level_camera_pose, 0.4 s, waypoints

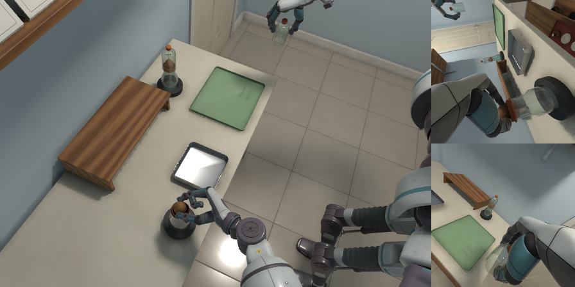R 345 822 1089, 0 100 0, -98 0 18, 52, tips 22 21 153, 30 93 155, 6 93 155. L -17 971 378, -92 38 2, -2 0 -100, 18, tips 23 -32 153, 23 -84 154, 8 -56 79. Base. Camera 1130, 8 84 54, 100 -9 0
R586706522500600500402500518052t500500500i500500500m500500500 L496743344408538502498500400018t500500500i500500500m500500500 B500500500

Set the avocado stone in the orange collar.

R586705522500600500402500518037t502530493i499481495m500489497 L496744344408538502498500400002t502484496i502515496
